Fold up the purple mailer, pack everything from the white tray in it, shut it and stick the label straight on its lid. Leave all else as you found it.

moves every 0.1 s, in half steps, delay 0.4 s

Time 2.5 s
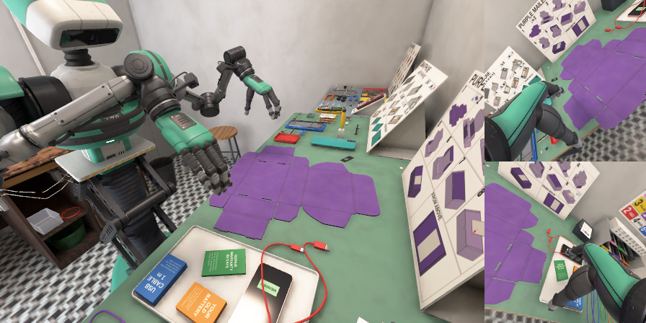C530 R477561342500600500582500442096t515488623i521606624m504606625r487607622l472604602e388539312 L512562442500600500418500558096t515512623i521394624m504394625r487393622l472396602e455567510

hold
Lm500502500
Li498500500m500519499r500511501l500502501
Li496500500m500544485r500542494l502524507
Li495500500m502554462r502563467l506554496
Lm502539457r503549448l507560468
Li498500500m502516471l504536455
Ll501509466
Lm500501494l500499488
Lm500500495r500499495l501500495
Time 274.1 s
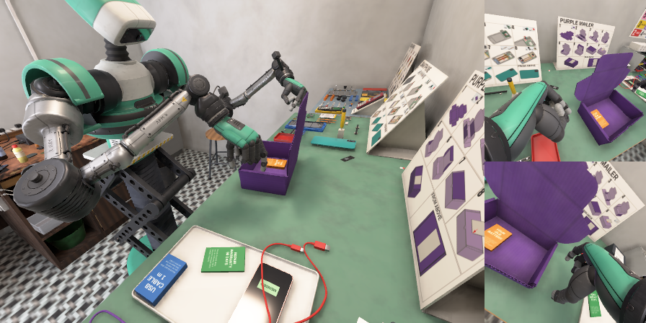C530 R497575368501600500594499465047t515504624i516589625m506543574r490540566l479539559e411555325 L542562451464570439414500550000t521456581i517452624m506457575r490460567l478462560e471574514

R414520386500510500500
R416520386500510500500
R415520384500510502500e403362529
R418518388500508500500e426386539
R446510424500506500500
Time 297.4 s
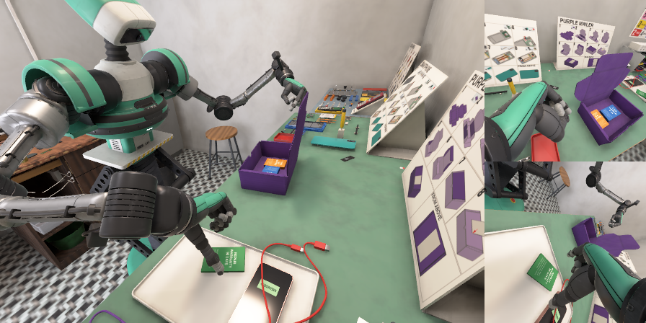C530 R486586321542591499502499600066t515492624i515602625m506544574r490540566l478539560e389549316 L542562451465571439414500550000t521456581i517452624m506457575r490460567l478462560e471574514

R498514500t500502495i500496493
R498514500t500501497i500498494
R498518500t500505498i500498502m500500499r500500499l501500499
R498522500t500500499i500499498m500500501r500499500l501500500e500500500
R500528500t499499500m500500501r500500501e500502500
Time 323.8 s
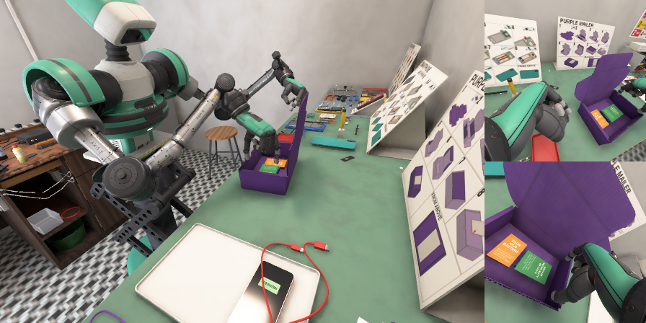C530 R508576384495599487592499461050t515502625i515591626m506543574r490540566l479539559e431568350 L542562451465570439414500550000t521456581i517452624m506457575r490460567l478462560e471574514

R501510369506508499500e447484457
R517514369504506499500
R525516370502506498500
R525516370503506496500
R527516370504506497500
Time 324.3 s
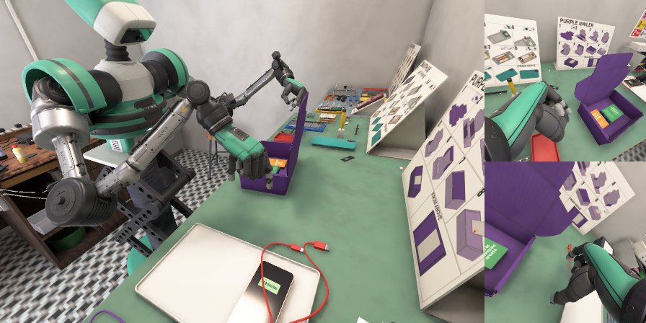C530 R500575352498600495590500456057t514497625i515596626m506543574r490540566l479539559e412570334 L542562451464570439414500550000t521456581i517452624m506457575r490460567l478462560e471574514

R527516376503506496500
R519510418
R508504467
hold
R499500504
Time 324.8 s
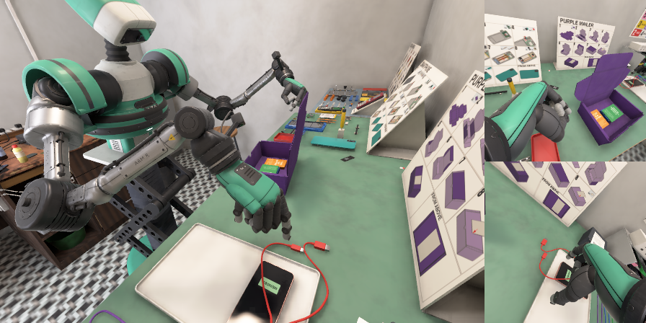C530 R506579319499600500588501452058t514497625i515596626m506543574r490540566l479539559e407565328 L542562451465571439414500550000t521456581i517452624m506457575r490460567l478462560e471574514

hold
hold
Rt500498500i500503500
Rt501494499i501506499
Rt501492498i501507498
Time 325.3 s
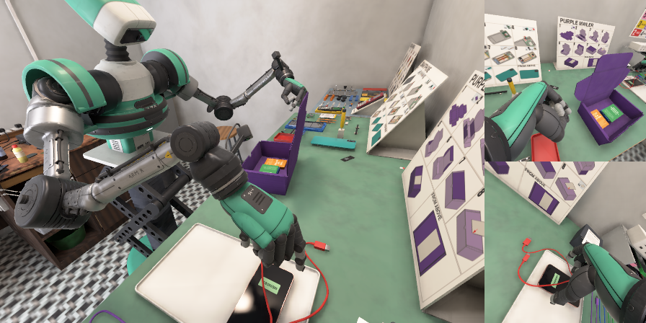C530 R508580309500600500587500450058t514497625i515596626m506543574r490540566l479539559e408563328 L542562451465571439414500550000t521456581i517452624m506457575r490460567l478462560e471574514

Rt500493498i500506498
Rt500496499
hold
hold
hold
hold
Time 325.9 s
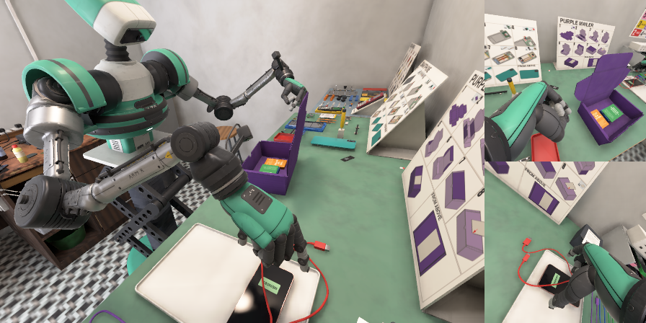C530 R508581309500600500587500450069t515490623i515604624m506543574r490540566l479539559e408563328 L542562451465571439414500550000t521456581i517452624m506457575r490460567l478462560e471574514

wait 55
R500514500t500506502i500494502
R500530500t500510502i500489502
R500540500t500508501
R500538498i500495500
R500540500t500503500
R500540500i500496501
R500540500t500501500i500499500
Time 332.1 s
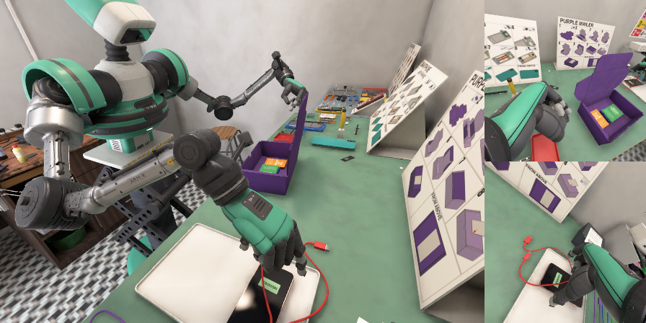C530 R508584309500600500587500450060t515496625i515597626m506543574r490540566l479539559e408564328 L542562451465571439414500550000t521456581i517452624m506457575r490460567l478462560e471574514

R500538500t500502500i500496500
R502524500t500507501i500492501m500500498r500500498l500500498
R500510500t500500499i500502500m500500501r500500501l500500501
Rt500498499i500505499r500500501l500500501
Rt500498499i500502499
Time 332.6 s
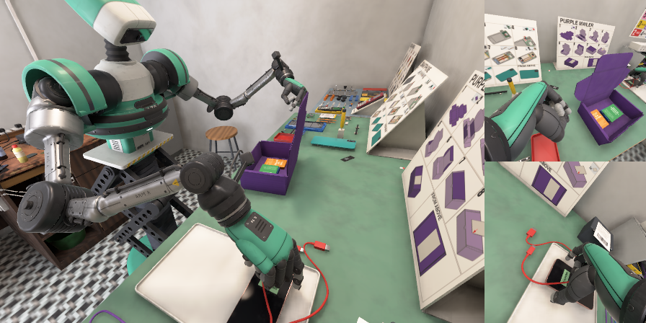C530 R509594309500600500587500450053t515499625i515592626m506543574r490540566l479539559e406568329 L542562451465571439414500550000t521456581i517452624m506457575r490460567l478462560e471574514

Rt500506500i500493500
Rt500512500i500489500
Rt500506500i500495500m500500499r500500499
Rt500510500i501492500m501500497r500500497l500500498
Rt500514500i501487500l501500497
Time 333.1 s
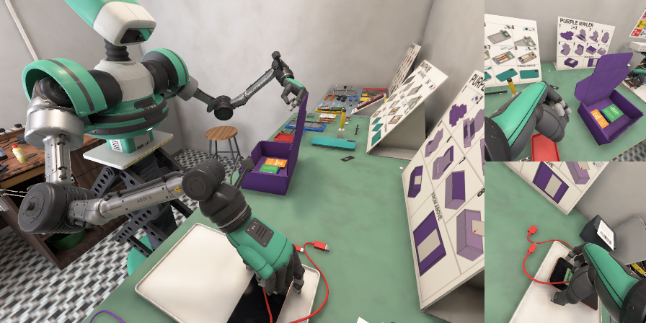C530 R509597309500600500587500450052t515501624i515592625m506543575r490540566l479539560e405569330 L542562451465571439414500550000t521456581i517452624m506457575r490460567l478462560e471574514

Rm500500497r500500497
Rt501515499i501484499m500500497r500500497l501501497
Rm500500497r500500497
Rm500500497r500500497l500500498
Ri501485499m500500497r500500497l500500498
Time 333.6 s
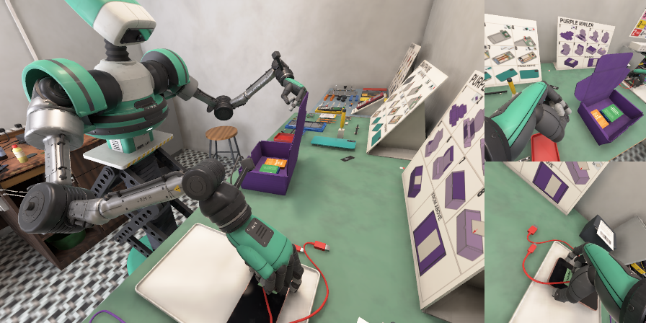C530 R509597309500600500587500450042t515508624i515586625m507543572r490540564l479539557e405568330 L542562451465571439414500550000t521456581i517452624m506457575r490460567l478462560e471574514

R493500505
R487500508m500500497r500501498l500501498
R483500510
R481498510
R481498510m500501498r499501499l500501499
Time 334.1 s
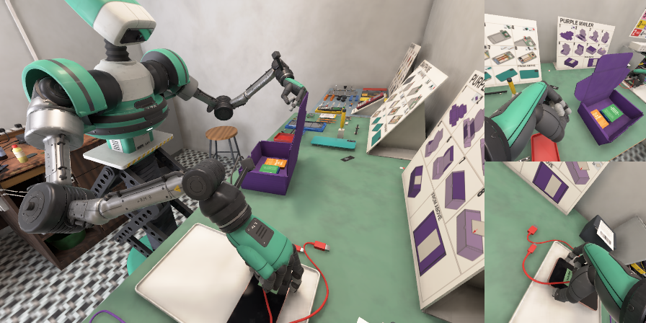C530 R509597309500600500587500450042t515508624i515586625m506543567r490540559l479540554e405568330 L542562451464571439414500550000t521456581i517452624m506457575r490460567l478462560e471574514

R483498508
R489498505
Rm500501499r500501499l500500499
hold
hold
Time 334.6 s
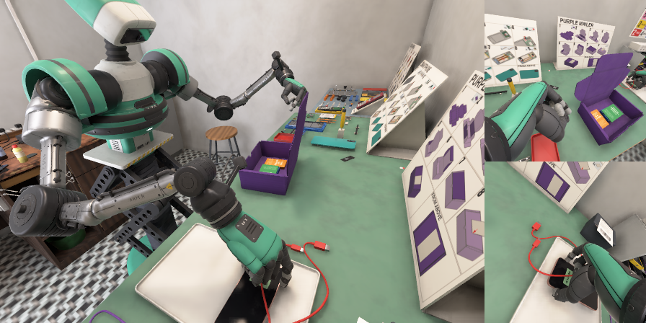C530 R504597311500600500587500450042t515508624i515586625m506544563r490541557l478541552e401569329 L542562451464571439414500550000t521456581i517452624m506457575r490460567l478462560e471574514

R491498507500506500500
R482498512500510500500
R478498513500514500500
R480498513500514500500
R480498515500514500500
R478498513500512500500t501511500i501489500r500501500
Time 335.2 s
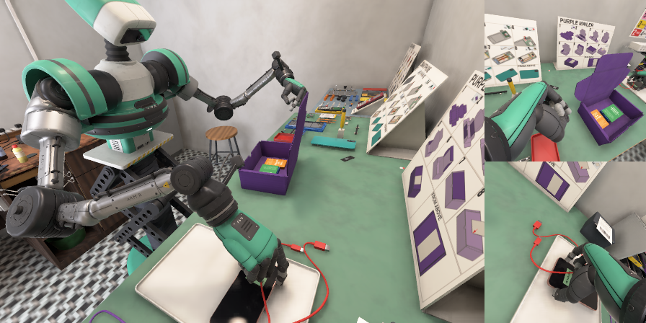C530 R502597312500600500586500448043t515508624i515586625m506545562r490542556l478542551e399570329 L542562451464571439414500550000t521456581i517452624m506457575r490460567l478462560e471574514

R485498508t500504500i500496500
Rt500499500i500501500r500499500
Rt500499500i500501500r500499500
Rt500498500i500502500
Rt500498500i500502500
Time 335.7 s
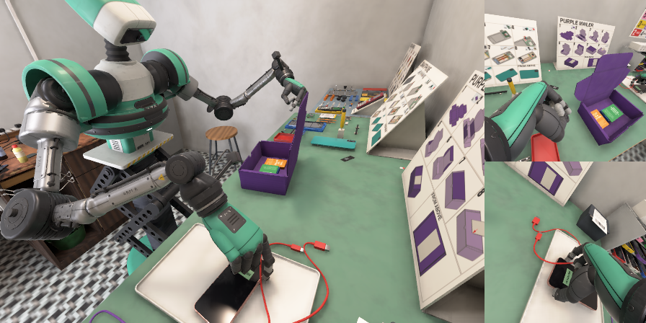C530 R497596316501600500579499439043t515508624i515586625m506545562r490543556l478542551e395571329 L542562451464571439414500550000t521456581i517452624m506457575r490460567l478462560e471574514

Rt500495500i500505500m500499502r500500501l500499501
Rt500494500i500505500m500499506r500498503
Rm500500507r500499506l500499504
R500500500m500500506
Rm500500505r500500503l501499506
Rm500499504r500500502
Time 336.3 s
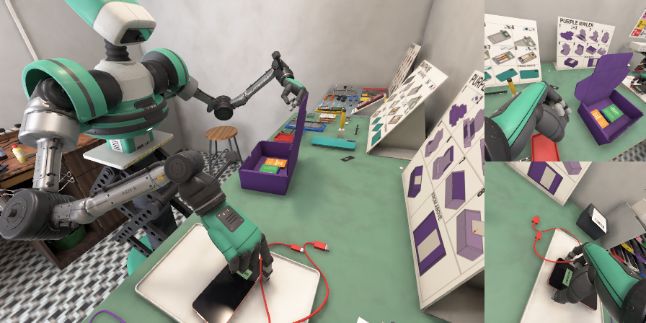C530 R497596316501600500579499439050t515503624i515591625m506544564r490542557l478541551e395571329 L542562451465571439414500550000t521456581i517452624m506457575r490460567l478462560e471574514

R500496500r500500502l501499503
R500478502m500500502r500500502
R500460502r500500502l500500501
R497450496r500500502
R490452485
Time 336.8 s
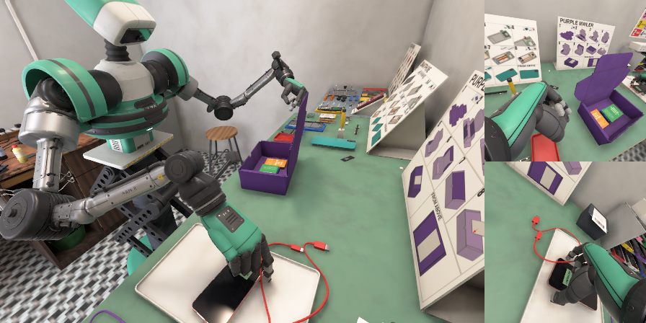C530 R497596316501600500579499439054t515500624i515593625m506544573r490540563l479539558e395571329 L542562451464571439414500550000t521456581i517452624m506457575r490460567l478462560e471574514

R473464464e481476479
R462480451
R469492462
R486496484
hold
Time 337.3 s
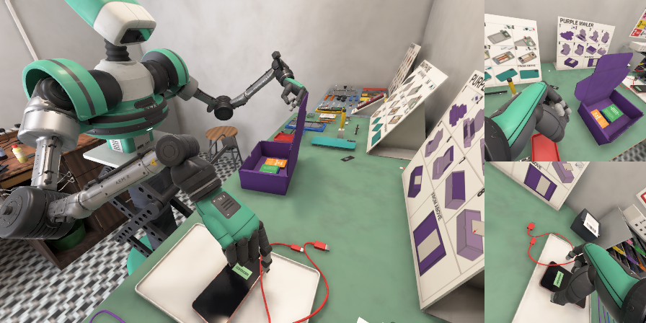C530 R496587314501600500579499439054t515500624i515593625m506544574r490540566l478539559e396569327 L542562451464571439414500550000t521456581i517452624m506457575r490460567l478462560e471574514

hold
hold
R500532498502500502500
R499560496502498502500
R498566498
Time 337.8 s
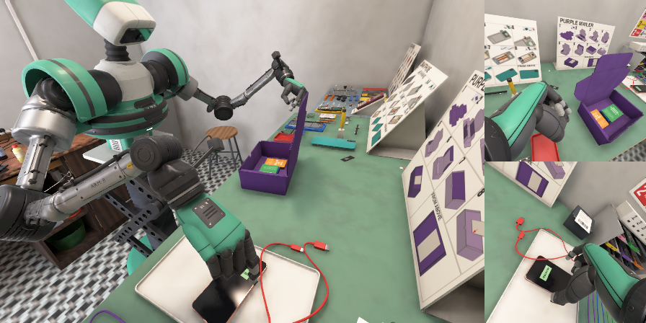C530 R491585308501600500579499439054t515500624i515593625m506544574r490540566l478539559e391566324 L542562451464571439414500550000t521456581i517452624m506457575r490460567l478462560e471574514

R498544498
R500522500
hold
hold
Rt500502500i500498500
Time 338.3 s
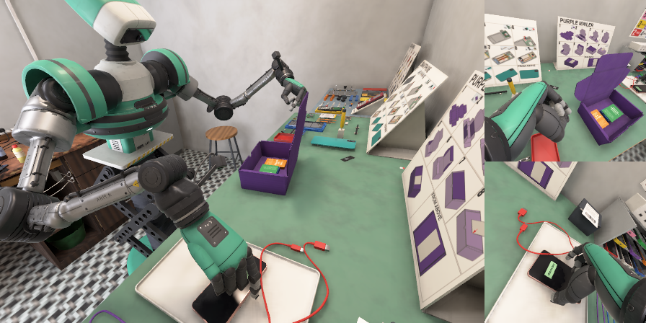C530 R491595307499600501580501440054t515499624i515594625m506544574r490540566l478539559e389568326 L542562451464571439414500550000t521456581i517452624m506457575r490460567l478462560e471574514

Rt500508500i500492500
R498500500t500512500i500488500
Rt500502500i500498500
Rt500506500i501494500m500500498r500500499l500500499
Rt500514500i501486500m500500497r500500497l501500497
Rt501519499i502480499m500500497
Ri501481499m500500497r500500497l501501497
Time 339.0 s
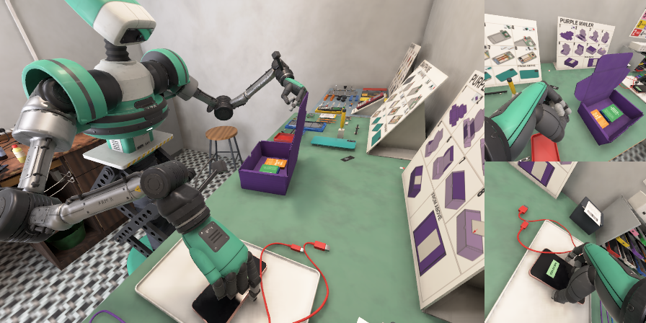C530 R491597307500600500580500440044t515506625i515587625m506544574r490540566l478539559e389569326 L542562451465571439414500550000t521456581i517452624m506457575r490460567l478462560e471574514

Rt501520498i501479498m500500497r500500497
Rm500500497r500500497l500500498
Rm500500497r500500497l500500498
R493500505502496500500m500500497l500500498
R485500508502490500500m500500497r500501497l500501498
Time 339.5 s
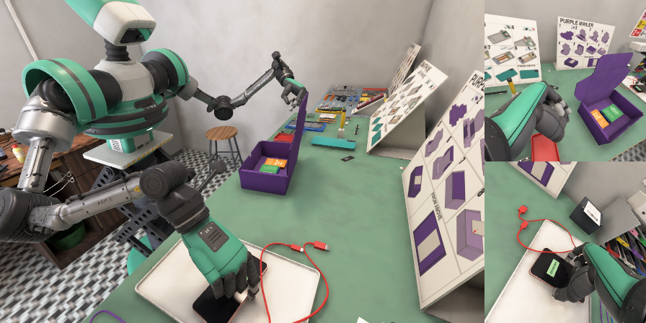C530 R491597307500600500580500440042t515508625i515586626m506544570r490540562l479540556e389569326 L542562451465571439414500550000t521456581i517452624m506457575r490460567l478462560e471574514

R480498511500488502500
R480496511500488502500m500501497l500501498
R484492512500490500500r499501499
R487484508500494500500
R489472509500496500500
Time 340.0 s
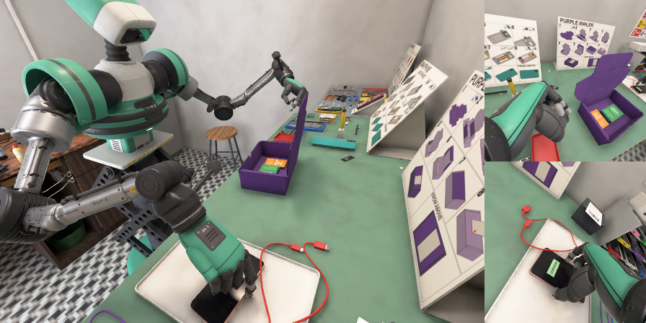C530 R489597308500600501582500443041t515509625i514586625m506544565r490541558l479541552e387569326 L542562451464571439414500550000t521456581i517452624m506457575r490460567l478462560e471574514

R490464511500496500500i502479498r500501499
R490454515500496498500
R492448517500494498500
R494462511
hold
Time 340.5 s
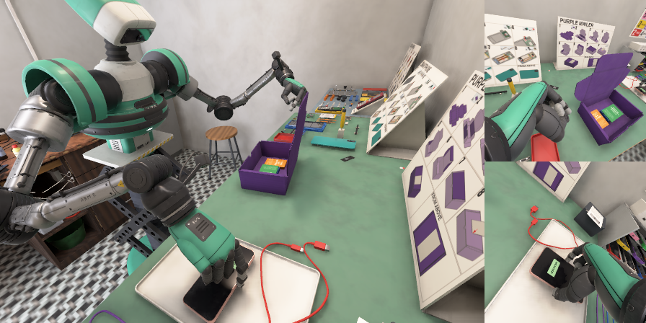C530 R485593311499600500586501449042t515509625i514586625m506545563r490542557l478541551e382567324 L542562451464571439414500550000t521456581i517452624m506457575r490460567l478462560e471574514

hold
R500498500
hold
R503490523
R510480560500496500500
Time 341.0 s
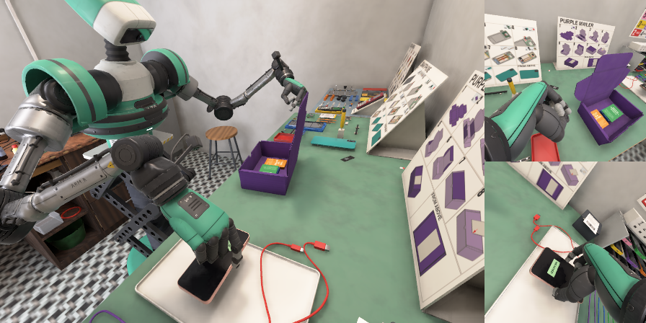C530 R484585313500600500587500451042t515509625i515586625m506545563r490542556l478541551e382565323 L542562451465571439414500550000t521456581i517452624m506457575r490460567l478462560e471574514

R516470593500494500500
R520466606500492500500
R520466608500492500500
R520468608500492500500
R522472606500494500500
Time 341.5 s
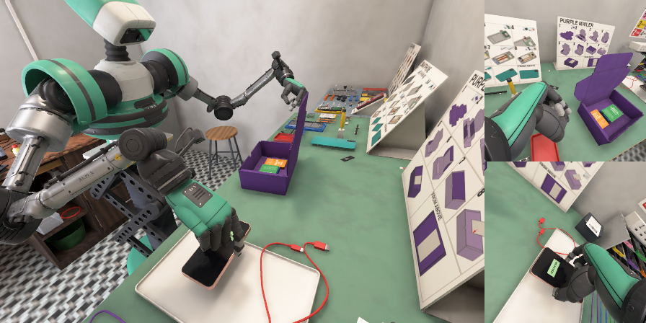C530 R485583320500600500588500453042t515509625i515586625m506545563r490542556l478541551e384565323 L542562451465571439414500550000t521456581i517452624m506457575r490460567l478462560e471574514

R526476604500494500500
R532480605500494500500
R539486604502494500500
R543492603502494500500
R545494601500494500500
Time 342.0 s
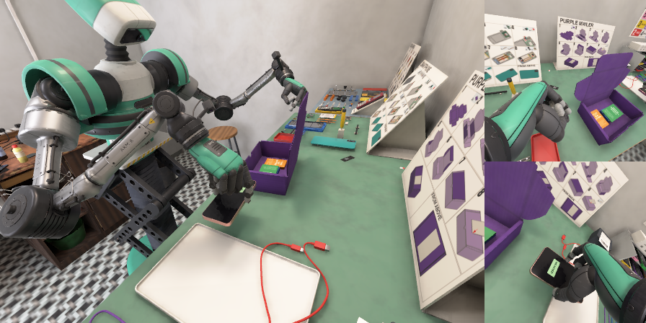C530 R491576347501600500591500458042t515509625i515586625m506545563r490542556l478541551e398569328 L542562451465571439414500550000t521456581i517452624m506457575r490460567l478462560e471574514

R545496601500496500500
R547498599500496500500e570490554
R552504598500496500500e565488555
R554510596500496500500
R549528587
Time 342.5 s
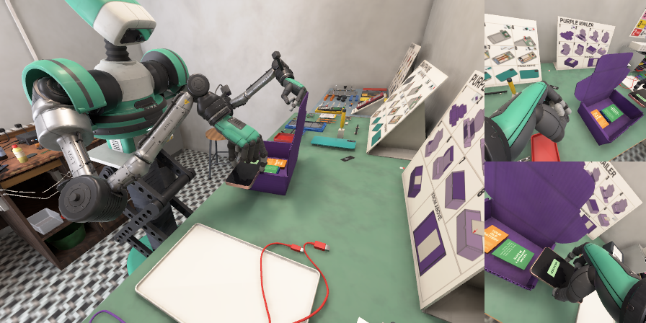C530 R501573373500600500593500462042t515509625i515586625m506545563r490542556l478541551e417571339 L542562451465571439414500550000t521456581i517452624m506457575r490460567l478462560e471574514

R543548568502498498500
R529564542e506502513
R514570516e491504491
R504562497e484508486
R499548494
